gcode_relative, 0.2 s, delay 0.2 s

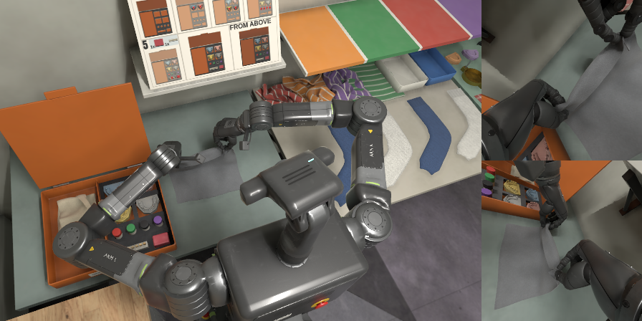R 480 -15 921, -2 0 -100, 61 79 -1, 0, tips 15 39 123, 16 54 124, 6 45 63, -10 43 56, -22 42 51. L 497 150 868, -1 0 -100, -96 29 1, 1, tips 16 -40 123, 21 -56 125, 4 -56 124, -13 -52 122, -28 -53 109. Base. Camera -114 215 1901, 46 -23 -86, -34 -94 7

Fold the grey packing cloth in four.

T1 G91 G1 X-11.8 Y0.3 Z-3.8 A0.0 B1.1 C0.3 S0.6
T2 G91 G1 X-4.4 Y0.1 Z-1.0 A0.0 B1.3 C-0.2 S0.4
